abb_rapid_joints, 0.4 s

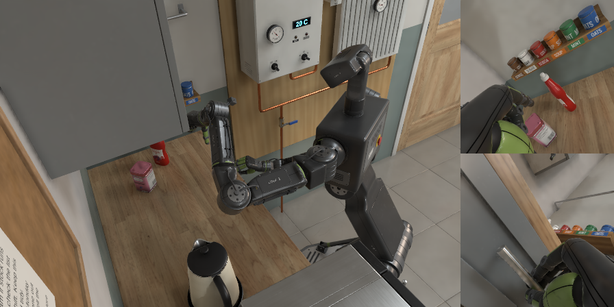R joints 18 3 -26 47 -19 47 18, 557 8 796, 76 54 -37, 20 35 92, 0, tips 16 38 124, 22 51 124, 5 56 125, -12 55 121, -28 52 110. L joints 91 63 -59 111 69 -78 38, 524 273 1219, 26 -4 -96, -95 14 -27, 72, tips 15 13 123, 15 -106 124, 6 -44 74, -10 -40 66, -22 -39 59. Torso joints 463. Base. Camera -269 1084 2002, 48 -61 -62, -83 -56 -9
T_ROB_R: MoveAbsJ [18.3,2.5,-26.0,47.1,-18.9,47.2,18.3], vmax, fine, tool0;
T_ROB_R: g_MoveTo 0.2;
T_ROB_R: Set_thumb [15.6,38.1,124.2];
T_ROB_R: Set_index [21.6,51.1,124.3];
T_ROB_R: Set_middle [4.6,55.5,125.1];
T_ROB_R: Set_ring [-12.1,55.1,121.1];
T_ROB_R: Set_little [-27.6,51.7,109.6];
T_ROB_L: MoveAbsJ [90.6,62.9,-58.6,110.9,69.0,-78.1,37.7], vmax, fine, tool0;
T_ROB_L: g_MoveTo 72.4;
T_ROB_L: Set_thumb [15.4,12.7,122.7];
T_ROB_L: Set_index [15.2,-105.7,123.7];
T_ROB_L: Set_middle [6.1,-43.5,74.2];
T_ROB_L: Set_ring [-9.5,-39.9,66.0];
T_ROB_L: Set_little [-21.7,-39.0,59.4];
Set_torso [462.9];
Set_base [0.0,0.0,0.0];

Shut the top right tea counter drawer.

T_ROB_R: MoveAbsJ [19.2,1.7,-26.1,46.0,-18.9,47.1,18.3], vmax, fine, tool0;
T_ROB_R: g_MoveTo 0.0;
T_ROB_R: Set_thumb [17.2,61.0,114.6];
T_ROB_R: Set_index [20.6,47.1,122.3];
T_ROB_R: Set_middle [4.9,49.2,122.7];
T_ROB_R: Set_ring [-11.5,50.3,119.4];
T_ROB_R: Set_little [-27.7,51.6,109.6];
T_ROB_L: MoveAbsJ [90.6,62.9,-58.6,111.0,69.0,-78.1,37.8], vmax, fine, tool0;
T_ROB_L: g_MoveTo 71.9;
T_ROB_L: Set_thumb [15.5,12.8,122.8];
T_ROB_L: Set_index [15.1,-105.8,123.9];
T_ROB_L: Set_middle [6.6,-43.9,74.2];
T_ROB_L: Set_ring [-9.7,-39.8,65.5];
T_ROB_L: Set_little [-21.5,-38.9,59.4];
Set_base [0.1,0.1,0.0];
